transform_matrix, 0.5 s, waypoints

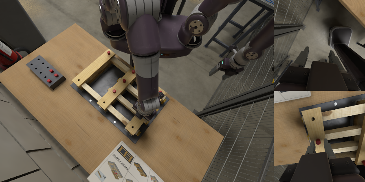R 441 -21 135, 0 0 -100, -59 -81 0, 31. L 188 405 155, 0 0 -100, -20 -98 0, 69. Base. Camera 562 -85 768, -36 4 -93, -6 100 7
right matrix: 0.809 -0.588 -0.003 0.441 -0.588 -0.809 0.004 -0.021 -0.004 -0.002 -1.000 0.135; gripper: 0.031
left matrix: 0.979 -0.203 -0.003 0.188 -0.203 -0.979 -0.003 0.405 -0.002 0.003 -1.000 0.155; gripper: 0.069
base: 0.000 0.000 0.000

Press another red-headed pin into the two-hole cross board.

right matrix: 0.809 -0.588 -0.006 0.364 -0.588 -0.809 0.004 -0.206 -0.007 0.000 -1.000 0.147
left matrix: 0.979 -0.203 -0.003 0.188 -0.203 -0.979 -0.002 0.404 -0.003 0.002 -1.000 0.156
